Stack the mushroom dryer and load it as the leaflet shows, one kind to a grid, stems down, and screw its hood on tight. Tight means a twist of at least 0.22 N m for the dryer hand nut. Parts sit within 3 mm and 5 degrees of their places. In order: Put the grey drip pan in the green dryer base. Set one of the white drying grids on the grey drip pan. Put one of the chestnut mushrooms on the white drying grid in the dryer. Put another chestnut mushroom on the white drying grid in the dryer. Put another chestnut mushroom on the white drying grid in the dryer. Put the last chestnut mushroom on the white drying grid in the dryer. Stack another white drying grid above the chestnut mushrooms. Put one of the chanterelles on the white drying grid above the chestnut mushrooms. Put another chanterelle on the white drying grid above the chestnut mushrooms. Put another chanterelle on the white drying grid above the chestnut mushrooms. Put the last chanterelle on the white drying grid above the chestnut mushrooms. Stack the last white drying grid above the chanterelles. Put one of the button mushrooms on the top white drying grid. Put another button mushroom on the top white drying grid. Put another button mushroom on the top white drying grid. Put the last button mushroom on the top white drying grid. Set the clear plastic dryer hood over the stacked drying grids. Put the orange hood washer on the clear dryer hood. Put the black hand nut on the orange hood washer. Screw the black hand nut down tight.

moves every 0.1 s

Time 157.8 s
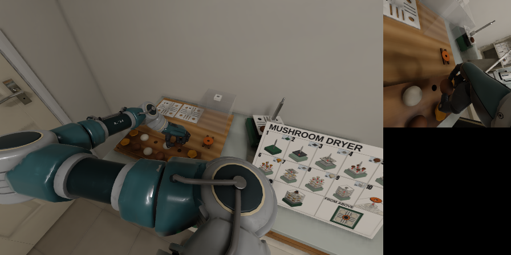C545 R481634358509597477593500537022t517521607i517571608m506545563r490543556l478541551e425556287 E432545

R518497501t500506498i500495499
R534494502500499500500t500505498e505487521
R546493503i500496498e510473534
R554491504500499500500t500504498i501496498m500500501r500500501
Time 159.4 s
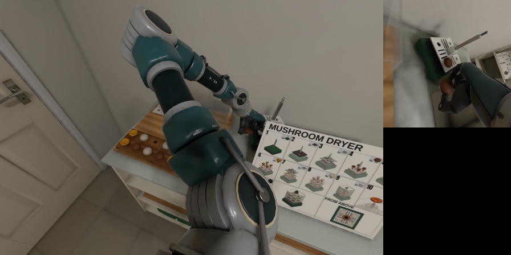C545 R562621367509597477591501541022t517521606i517572608m506544566r490542558l479540553e475523342 E432545

R558491504501499499500e558489516
R557491504e556494513
R557492505500499499500e551501511
R556496508e549509510
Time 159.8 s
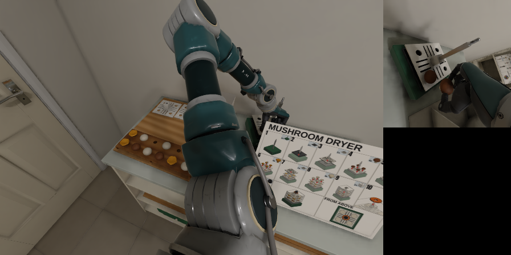C545 R585618370510597478591500542022t517521606i517572608m506544566r490542558l479540553e497520347 E432545

R553502510501499500500e545518511
R545508511501499500500e538523510
R534510510e529522508
R518507506
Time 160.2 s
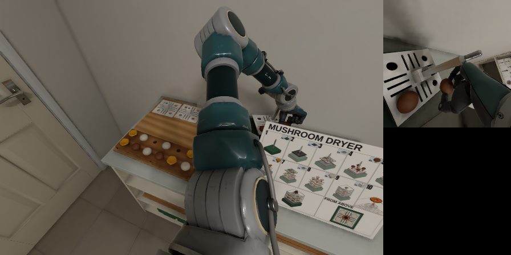C545 R604620374510597478590501544022t517521606i517572608m506544566r490542558l479540553e513526350 E432545

R506501502
hold
hold
R499500499
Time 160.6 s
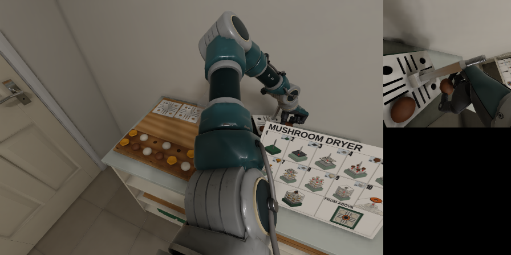C545 R606621375510597478590500543022t517521606i517572608m506544566r490542558l479540553e514527351 E432545

hold
R499502499
R498504501
R497508502
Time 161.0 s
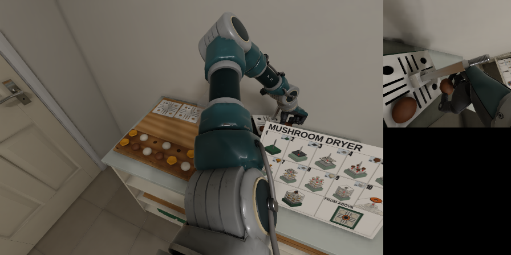C545 R605622376510597478590500543022t517521606i517572608m506544566r490542558l479540553e514528351 E432545

R497513504
R497515503
R498514501
R499512499
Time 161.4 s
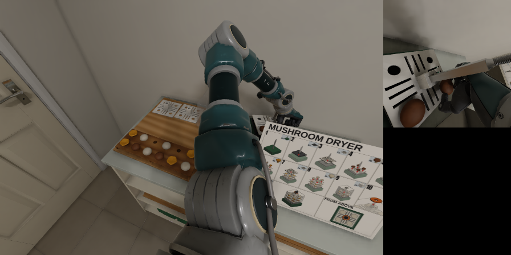C545 R604627377510597478590500543022t517521606i517572608m506544566r490542558l479540553e515532352 E432545

R500509499
R499506499
hold
hold
